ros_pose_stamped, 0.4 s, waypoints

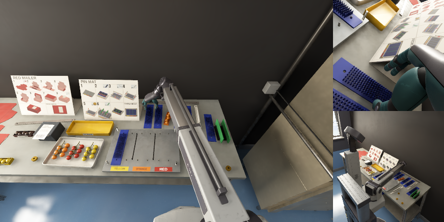R 769 306 109, -1 0 -100, -1 100 0, 58, tips 15 11 122, 24 84 123, 6 84 122, -8 32 78, -19 32 71. Base. Head 1 46. Camera 35 174 832, 70 2 -72, 3 -100 0
pose: {position: {x: 0.7687, y: 0.3063, z: 0.1089}, orientation: {x: 0.007, y: -1.000, z: -0.002, w: 0.003}}
gripper: {position: 0.0581}
thumb: {thumb_x: 0.0151, thumb_y: 0.0108, thumb_z: 0.1220}
index: {index_x: 0.0240, index_y: 0.0839, index_z: 0.1234}
middle: {middle_x: 0.0062, middle_y: 0.0840, middle_z: 0.1224}
ring: {ring_x: -0.0084, ring_y: 0.0316, ring_z: 0.0783}
little: {little_x: -0.0185, little_y: 0.0323, little_z: 0.0706}
base: {forward: 0.0000, left: 0.0000, turn_left: 0.000}
head: {pan: 0.025, tilt: 0.800}

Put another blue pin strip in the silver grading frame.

pose: {position: {x: 0.7865, y: 0.3299, z: 0.0401}, orientation: {x: 0.007, y: -1.000, z: -0.001, w: -0.001}}
gripper: {position: 0.0590}
thumb: {thumb_x: 0.0151, thumb_y: 0.0107, thumb_z: 0.1220}
index: {index_x: 0.0241, index_y: 0.0838, index_z: 0.1235}
middle: {middle_x: 0.0062, middle_y: 0.0841, middle_z: 0.1223}
ring: {ring_x: -0.0084, ring_y: 0.0314, ring_z: 0.0773}
little: {little_x: -0.0182, little_y: 0.0325, little_z: 0.0709}
base: {forward: 0.0000, left: -0.0002, turn_left: 0.000}
head: {pan: 0.027, tilt: 0.800}
